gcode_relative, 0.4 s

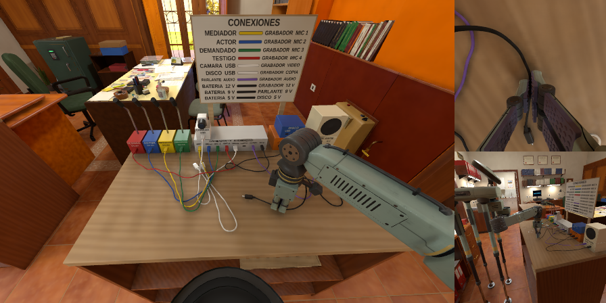R 524 -168 26, 0 -2 -100, -91 41 0, 3. Base. Head 0 41. Camera 240 0 505, 75 0 -66, 0 -100 0

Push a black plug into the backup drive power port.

G91 G1 X-1.2 Y-3.4 Z-5.6 A0.8 B-0.8 C-0.7 S0.0
